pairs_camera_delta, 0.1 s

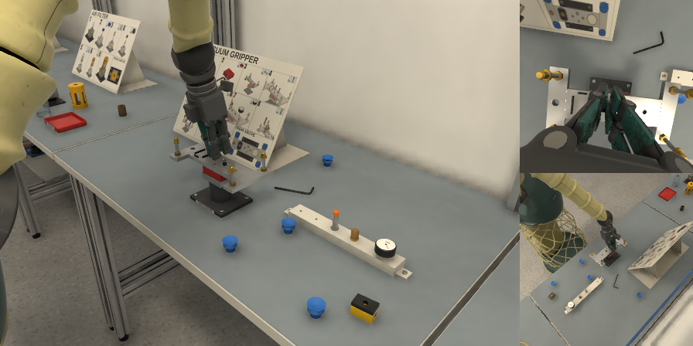R -96 -59 1026, 17 80 58, 57 40 -72, 8. Camera 576, -1 -87 -48

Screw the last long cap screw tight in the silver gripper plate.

position x=+2 y=+4 z=-5 rotation rx=+0.0 ry=+25.0 rz=+13.3 grip=-8
